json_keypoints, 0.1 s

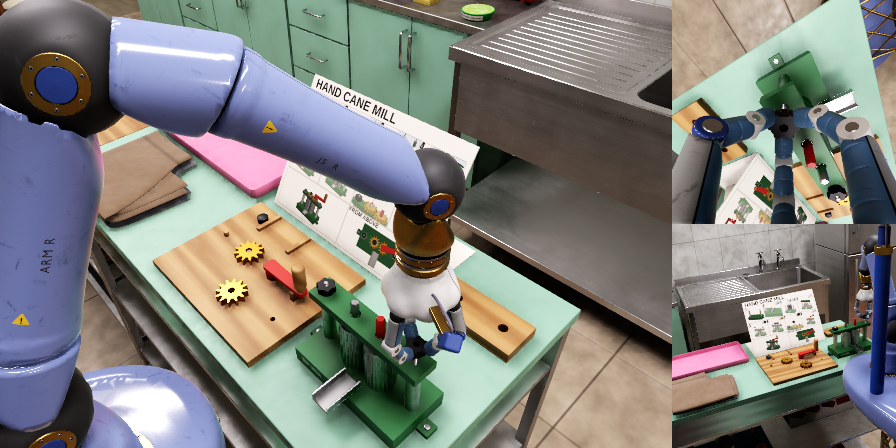R 454 -151 159, 0 0 -100, -51 86 0, 18, tips 0 -17 146, 15 9 145, -15 8 146. Base. Camera 116 -414 720, 49 59 -64, 74 -67 -5
{"arm": {"points": [453.5, -150.6, 279.2, 463.7, -167.4, 159.3, 444.0, -134.5, 159.1], "thumb": [0.0, -17.1, 145.7], "index": [14.7, 8.6, 145.5], "middle": [-15.2, 8.4, 145.9]}, "base": [0.0, 0.0, 0.000]}

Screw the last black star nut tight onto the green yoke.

{"arm": {"points": [454.1, -150.0, 274.9, 460.1, -160.6, 154.9, 448.2, -140.0, 154.9], "thumb": [0.0, 6.1, 132.5], "index": [-13.3, -7.4, 125.5], "middle": [13.8, -8.5, 124.0]}, "base": [0.0, -0.1, 0.000]}
